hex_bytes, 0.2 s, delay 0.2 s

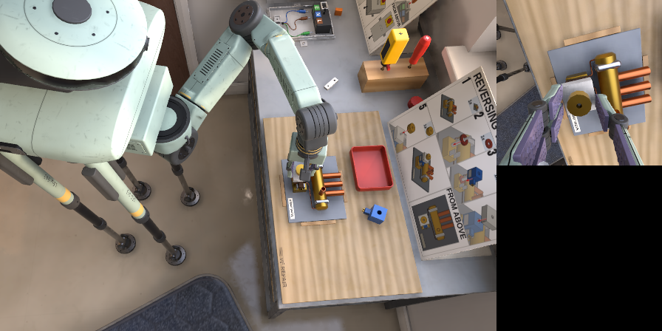R 143 950 405, 1 100 -1, 99 -1 -16, 42. Base. Camera 1053, 0 92 40, 100 0 0

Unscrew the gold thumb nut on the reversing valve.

80080080081880AAECA64800800800
